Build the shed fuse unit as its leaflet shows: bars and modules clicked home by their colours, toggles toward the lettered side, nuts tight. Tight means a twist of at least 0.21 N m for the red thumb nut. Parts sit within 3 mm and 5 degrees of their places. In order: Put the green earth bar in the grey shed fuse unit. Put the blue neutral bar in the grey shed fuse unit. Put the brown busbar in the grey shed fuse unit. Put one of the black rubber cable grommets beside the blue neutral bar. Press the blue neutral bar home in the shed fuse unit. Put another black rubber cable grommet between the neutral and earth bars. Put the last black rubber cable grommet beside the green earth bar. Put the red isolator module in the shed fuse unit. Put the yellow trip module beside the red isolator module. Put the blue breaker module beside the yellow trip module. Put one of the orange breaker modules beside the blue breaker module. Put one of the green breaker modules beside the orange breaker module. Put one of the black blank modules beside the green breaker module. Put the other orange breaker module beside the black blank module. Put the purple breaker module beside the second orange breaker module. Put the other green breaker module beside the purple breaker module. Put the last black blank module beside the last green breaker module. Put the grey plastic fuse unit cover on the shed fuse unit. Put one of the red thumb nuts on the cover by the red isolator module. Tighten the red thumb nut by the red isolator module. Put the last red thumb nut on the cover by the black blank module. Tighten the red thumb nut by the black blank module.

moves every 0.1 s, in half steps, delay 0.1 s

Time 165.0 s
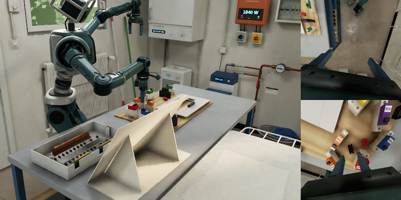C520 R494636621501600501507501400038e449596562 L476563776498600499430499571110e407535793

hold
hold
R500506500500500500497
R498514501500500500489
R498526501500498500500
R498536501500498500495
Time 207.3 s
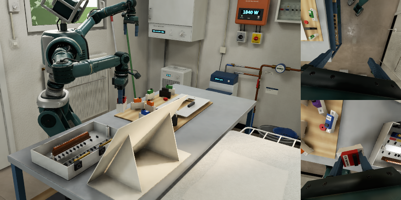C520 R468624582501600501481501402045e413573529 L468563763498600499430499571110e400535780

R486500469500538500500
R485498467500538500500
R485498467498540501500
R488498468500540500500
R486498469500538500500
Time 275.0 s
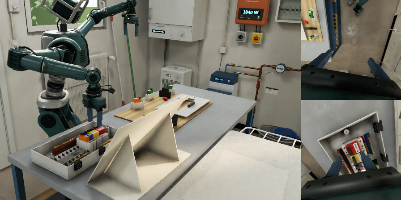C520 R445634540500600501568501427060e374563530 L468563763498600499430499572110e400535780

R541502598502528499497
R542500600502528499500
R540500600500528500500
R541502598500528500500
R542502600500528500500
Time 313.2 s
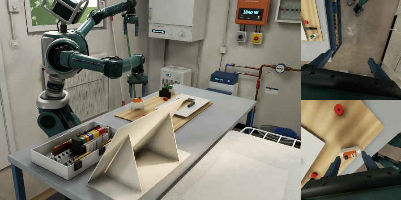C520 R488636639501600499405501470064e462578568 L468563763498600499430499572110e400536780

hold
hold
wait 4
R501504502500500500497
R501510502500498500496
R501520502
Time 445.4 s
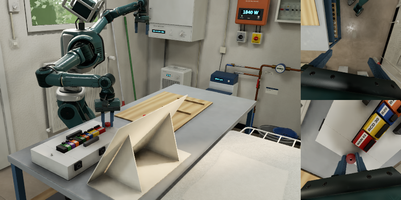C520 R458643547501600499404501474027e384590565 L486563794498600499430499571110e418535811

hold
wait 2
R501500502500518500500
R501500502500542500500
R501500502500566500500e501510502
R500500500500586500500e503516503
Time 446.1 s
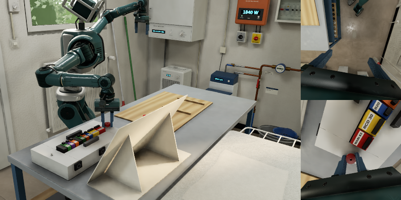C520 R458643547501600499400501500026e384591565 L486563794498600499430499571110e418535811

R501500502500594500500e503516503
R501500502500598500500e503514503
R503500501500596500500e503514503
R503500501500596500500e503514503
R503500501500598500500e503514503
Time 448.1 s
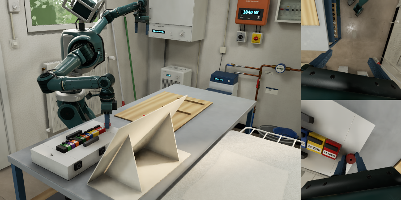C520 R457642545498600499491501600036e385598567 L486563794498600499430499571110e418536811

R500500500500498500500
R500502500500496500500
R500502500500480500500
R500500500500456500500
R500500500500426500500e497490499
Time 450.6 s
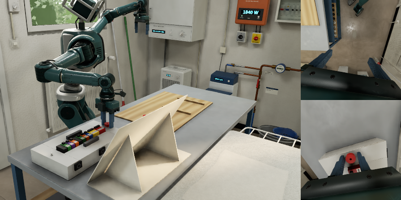C520 R455643547499600501590501457038e384583564 L486563794498600499430499571110e418535811

R500498500502388499500e499490498
R500500500502388499500e500492500
R500502500500390500500e502494499
R500500500500406500500e500494500
R498500501501432502500e502498499
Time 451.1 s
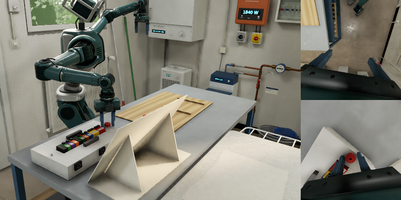C520 R456643545498600500587501549038e383582564 L486563794498600499430499571110e418535811

R500500500500460500500
hold
R500500500
hold
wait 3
R500500500500498500495
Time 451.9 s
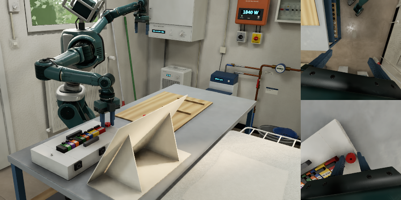C520 R456643545498600500577501564038e383581564 L486563794498600499430499571110e418535811

R500500500500496500500
R500500500500496500495
hold
R500500500500500500495
hold
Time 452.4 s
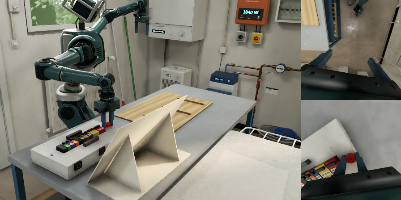C520 R456643545498600500576501565028e383581563 L486563794498600499430499571110e418535811

R500500500500500500495
hold
R500500500500504500500
R500500500500520500504
R500502500500540500500
R500502500500566500500e500506500
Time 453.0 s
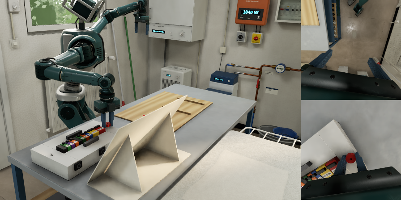C520 R456643545498600500584501554027e384581563 L486563794498600499430499572110e418535811

R500500500500586500500e500508500
R500500500500594500500e500508500
R500500500500596500500e501508502
R500500500500596500500e501508502
R501500502500598500500e501506502
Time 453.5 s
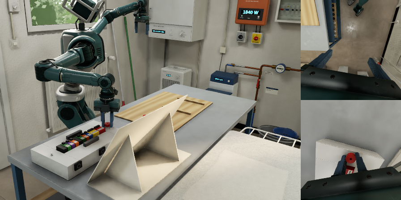C520 R455643546499600501597501475027e383583564 L486563794498600499430499572110e418535811

R501500502500598500500e500508500
R501500502500594500500e500508500
R501500502500578500500e500508500
R500500500500556500500e501504502
R500500500500530500500
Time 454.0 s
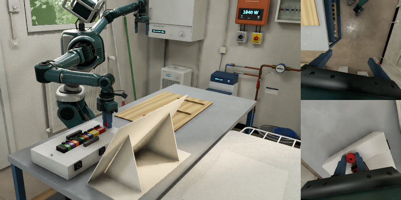C520 R455643547500600502555501417027e383585564 L486563794498600499430499572110e418535811

hold
R503500501500502500500
hold
hold
hold
R502500499500518500500
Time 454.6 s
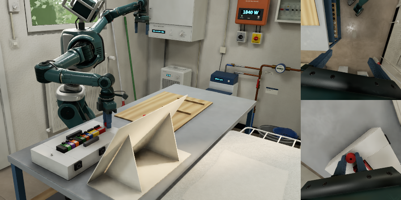C520 R455643548500600502551501414027e383585564 L486563794498600499430499571110e418535811

R502500499500542500500
R502500499500566500500e500508500
R502500499500584500500e501512502
R502500499500596500500e501512502
R502500499498598501500e501508502
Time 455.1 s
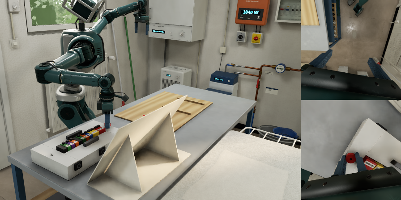C520 R456643548501600501501501400027e383586564 L486563794498600499430499572110e418535811

R502500499498596501500e500510500
R502500499497598499500e501510502
R502500499497598499500e501512502
R502500499500594500500e501510502
R501500497500578500500e503508501
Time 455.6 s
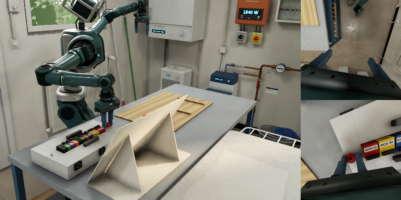C520 R457643548501600500424501435027e384589565 L486563794498600499430499572110e418536811

R501500497500556500500e501506502
R501500497498532501500
hold
hold
hold
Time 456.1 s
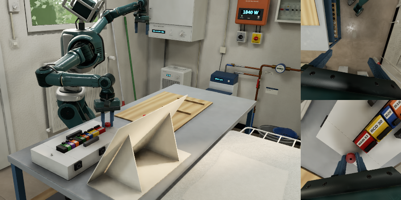C520 R457643548501600499406501465027e384590565 L486563794498600499430499571110e418535811

R501500497500500500500
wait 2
R501500497499518498500
R501500497499540498500
R501500497498566501500e501508502
R501500497498586501500e503514501
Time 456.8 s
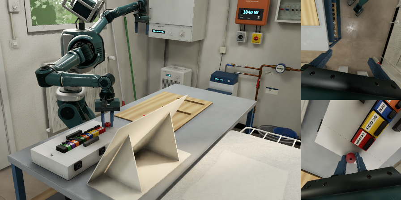C520 R458643548501600499400501491027e384591565 L486563794498600499430499572110e418535811

R501500497500594500500e501514502
R501500497500596500500e501514502
R501500497498598501500e501512504
R499500498498598501500e501514504
R499500498497596499500e501514504
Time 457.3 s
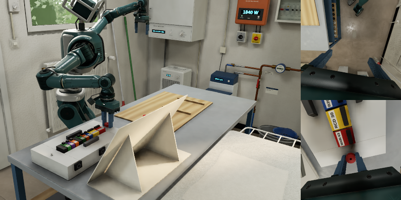C520 R458643546499600499429500570027e384594566 L486563794498600499430499572110e418535811

R499500498499594498500e501516504
R499500498500578500500e501512504
R499500498500556500500e501508504
R499500498500532500500e501504502
hold
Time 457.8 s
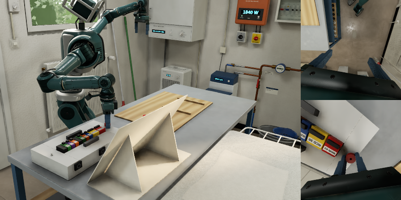C520 R457643546499600499481501598027e385597567 L486563794498600499430499571110e418535811

hold
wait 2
R499500498500500500515
R499500498500500500511
hold
R500500500500498500500
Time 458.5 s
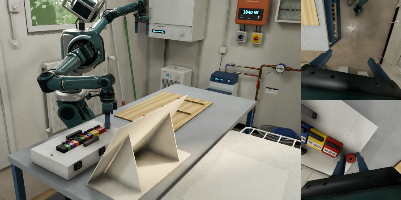C520 R457643545499600499482501598038e385597566 L486563794498600499430499572110e418535811

R501500502500486500500
R501500502500466500500
R500500500500438500500e497492497
R500500500500412500500e497490497
R500500500500394500500e497486497
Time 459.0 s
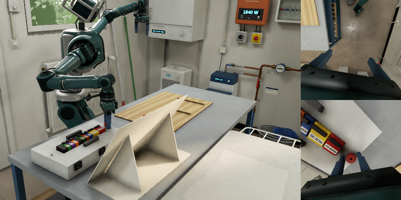C520 R458643546499600499452501588038e384595566 L486563794498600499430499571110e418536811

R500500500500390500500e497482497
R500500500500390500500e499484496
R500500500500388500500e499486496
R500500500500388500500e499486496
R500500500500388500500e499486498
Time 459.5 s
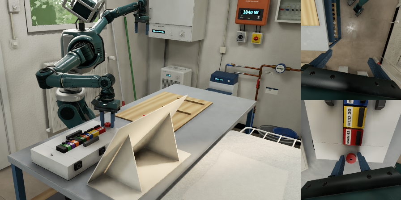C520 R458643547501600499400501508038e384591565 L486563794498600499430499571110e418536811

R500500500500388500500e499486498
R500500500500390500500e499488498
R500500500500388500500e499488498
R500498500500388500500e499488498
R500500500500390500500e499488498
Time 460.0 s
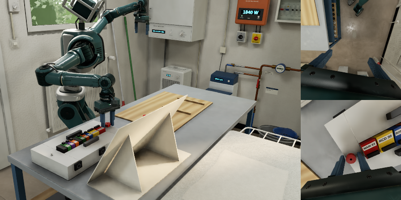C520 R457643548501600500440501420038e384588564 L486563794498600499430499572110e418535811

R500500500500388500500e499490498
R500500500500390500500e499490498
R500500500500390500500e499490498
R500500500501388502500e499490498
R500500500500388500500e501490497
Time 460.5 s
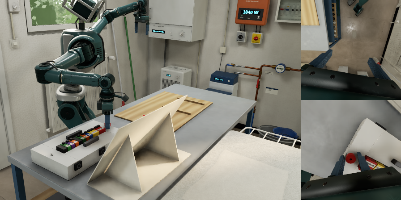C520 R455643548501600501535501406038e384585564 L486563794498600499430499571110e418535811

R500500500502388499500e499490498
R500500500502388499500e499490498
R500500500500390500500e502492499
R500500500500390500500e502494499
R500500500500388500500e502492499
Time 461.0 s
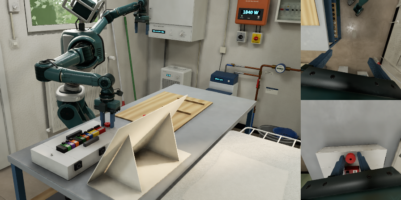C520 R455643546499600501598501479038e383583564 L486563794498600499430499572110e418535811

R499500498500388500500e501490497
R500500500500402500500e502494499
R498500501500422500500e500498500
R500500500500450500500e500496500
R498502501499476503500
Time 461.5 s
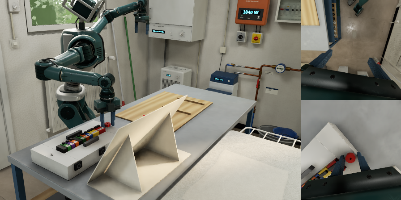C520 R456643545498600500581501559038e383581563 L486563794498600499430499571110e418535811

hold
R500500500500500500500
hold
hold
hold
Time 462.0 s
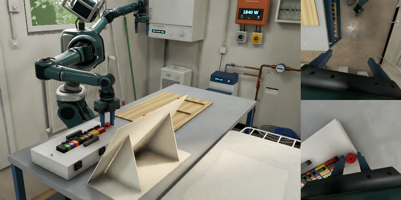C520 R456643545498600500577501564038e384581563 L486563794498600499430499572110e418535811

hold
R500500500500500500495
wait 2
R500500500500500500495
hold
R500500500500500500495
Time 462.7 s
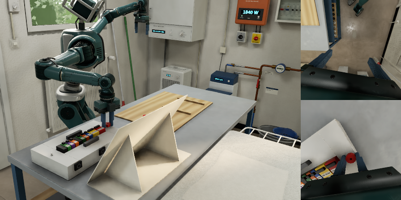C520 R456643545498600500577501564028e384581563 L486563794498600499430499571110e418535811

hold
R500500500500500500495
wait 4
R500500500500520500500
R500502500500542500500
R500502500500568500500e500506500
R500500500500586500500e498510501
R500500500500594500500e499514503
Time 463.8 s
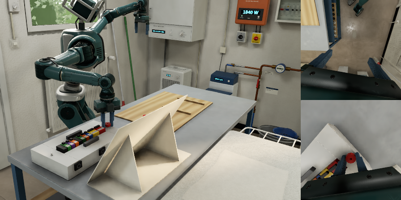C520 R455643546498600501594501533028e384582563 L486563794498600499430499571110e418536811

R500500500500596500500e501508502
R500500500500598500500e500504500
R502500499500598500500e500506500
R502502499500596500500e501510502
R502502499498594501500e501508502
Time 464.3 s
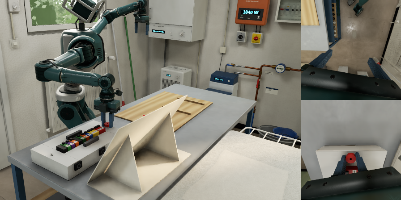C520 R455643547499600502586501449028e383584564 L486563794498600499430499572110e418535811

R502502499498578501500
R502502499500556500500
R502502499499530498500
hold
hold
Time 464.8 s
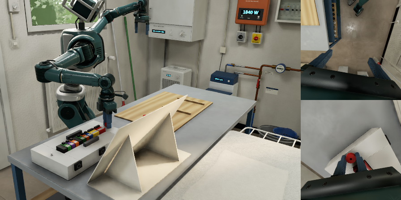C520 R455643548500600501549501413028e383584564 L486563794498600499430499571110e418535811

hold
hold
R502502499500518500500
R502500499500542500500e500508500
R502500499500568500500e500510500
R502500499500584500500e501512502
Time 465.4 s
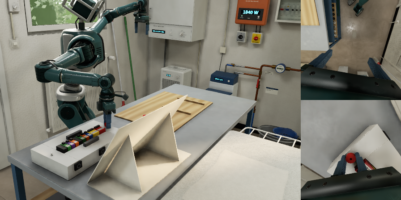C520 R455643548500600501531501405028e383585564 L486563794498600499430499571110e418536811

R502500499499594498500e501508502
R502500499497596499500e501508502
R502500499498598501500e501510502
R502500499500598500500e503510501
R501500497500598500500e501510502
